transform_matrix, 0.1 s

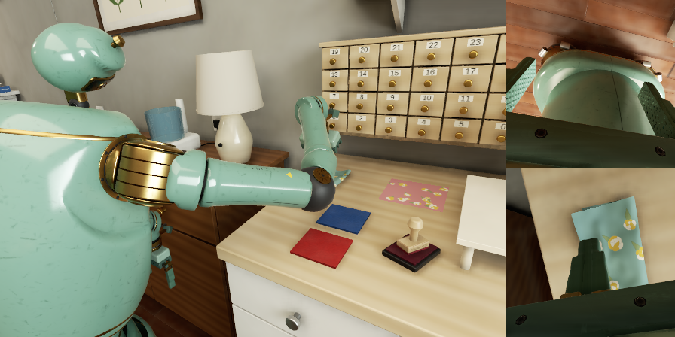R 709 -313 852, 47 -2 -88, -3 -100 1, 0. L 286 88 535, 0 0 -100, 0 -100 0, 110. Camera -144 -673 1212, 73 57 -37, 58 -81 -9
right matrix: 0.882 -0.030 0.471 0.709 -0.022 -1.000 -0.022 -0.313 0.471 0.009 -0.882 0.852; gripper: 0.000
left matrix: 1.000 0.000 -0.002 0.286 0.000 -1.000 0.000 0.088 -0.002 0.000 -1.000 0.535; gripper: 0.110

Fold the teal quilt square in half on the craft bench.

right matrix: 0.940 -0.029 0.339 0.674 -0.025 -1.000 -0.016 -0.316 0.339 0.006 -0.941 0.855
